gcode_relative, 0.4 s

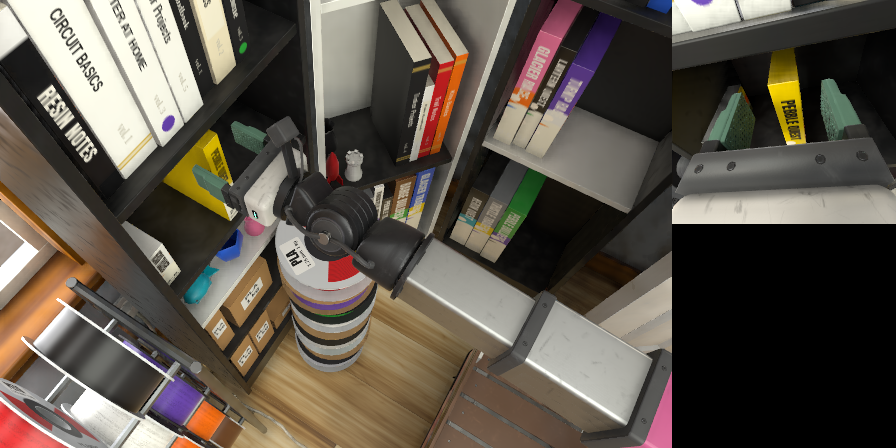R 883 -31 963, 100 0 0, 0 -100 0, 70. Camera 548 228 1534, 24 -39 -89, -85 -53 0

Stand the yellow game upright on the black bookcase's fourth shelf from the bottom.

G91 G1 X-66.9 Y-0.2 Z0.0
